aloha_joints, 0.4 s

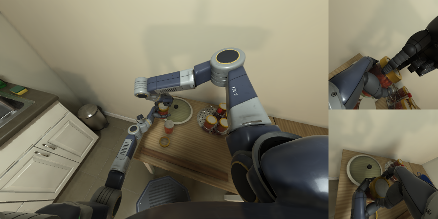R joints 10 96 -110 82 74 -99 139, 513 -109 240, 0 1 -100, 39 -92 -1, 64, tips 13 7 124, 25 86 126, 6 86 125, -10 43 56, -22 42 51. L joints -17 14 -8 68 100 -30 -14, 516 -134 189, -2 -100 -7, -100 2 0, 45, tips 16 -9 124, 21 -71 125, 4 -67 124, -13 -72 121, -28 -83 109. Torso joints 690. Base. Camera 107 -18 743, 60 -14 -79, -23 -97 0
[-0.292, 0.236, -0.135, 1.190, 1.746, -0.528, -0.241, 0.47, 0.016, -0.009, 0.124, 0.021, -0.071, 0.125, 0.004, -0.067, 0.124, -0.013, -0.072, 0.121, -0.028, -0.083, 0.109, 0.181, 1.677, -1.917, 1.430, 1.299, -1.721, 2.418, 0.66, 0.013, 0.007, 0.124, 0.025, 0.086, 0.126, 0.006, 0.086, 0.125, -0.010, 0.043, 0.056, -0.022, 0.042, 0.051, 0.690, 0.000, 0.000, 0.000]

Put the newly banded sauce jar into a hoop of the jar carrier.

[-0.297, 0.226, -0.132, 1.197, 1.755, -0.509, -0.250, 0.26, 0.017, -0.040, 0.118, 0.020, -0.050, 0.120, 0.005, -0.057, 0.121, -0.012, -0.067, 0.120, -0.028, -0.077, 0.110, 0.096, 1.640, -1.905, 1.200, 1.460, -1.859, 2.642, 0.50, 0.025, 0.046, 0.117, 0.022, 0.068, 0.124, 0.005, 0.068, 0.122, -0.010, 0.043, 0.056, -0.021, 0.041, 0.051, 0.691, 0.000, 0.000, 0.000]
